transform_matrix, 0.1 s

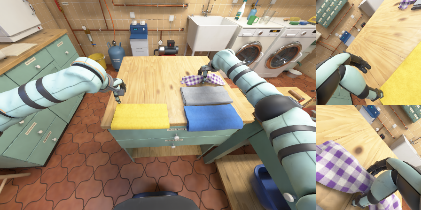R 770 -316 837, 0 0 -100, 100 0 0, 63, tips 13 2 105, 18 77 105, 3 77 105. L 563 136 905, 4 0 -100, -99 14 -4, 53, tips 12 -7 105, 18 -72 105, 3 -72 105. Base. Head -3 34. Camera 222 -5 1241, 64 -4 -77, -5 -100 1
right matrix: -0.001 1.000 -0.002 0.770 1.000 0.001 0.003 -0.316 0.003 -0.002 -1.000 0.837; gripper: 0.063; thumb: 0.013 0.002 0.105; index: 0.018 0.077 0.105; middle: 0.003 0.077 0.105
left matrix: -0.140 -0.989 0.037 0.563 -0.990 0.140 -0.005 0.136 0.000 -0.037 -0.999 0.905; gripper: 0.053; thumb: 0.012 -0.007 0.105; index: 0.018 -0.072 0.105; middle: 0.003 -0.072 0.105
base: 0.000 0.000 0.000
head: -0.052 0.600

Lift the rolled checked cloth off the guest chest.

right gripper: 0.058; thumb: 0.013 0.003 0.104; index: 0.018 0.075 0.105; middle: 0.003 0.076 0.105
left matrix: -0.140 -0.989 0.036 0.563 -0.990 0.140 -0.005 0.136 0.000 -0.037 -0.999 0.905; gripper: 0.054
head: -0.052 0.602
